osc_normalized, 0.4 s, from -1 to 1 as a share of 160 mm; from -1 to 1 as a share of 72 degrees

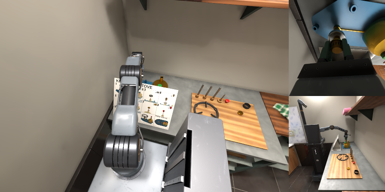R 201 -610 138, 0 0 -100, -96 -26 0, 30. Base. Head -75 52. Camera -41 94 835, 16 -59 -79, -97 -26 0

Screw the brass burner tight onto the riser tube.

[-0.001, -0.002, -0.001, 0.001, 0.000, -0.491, 0.43, 0.000, 0.000, 0.000, 0.000, 0.000]
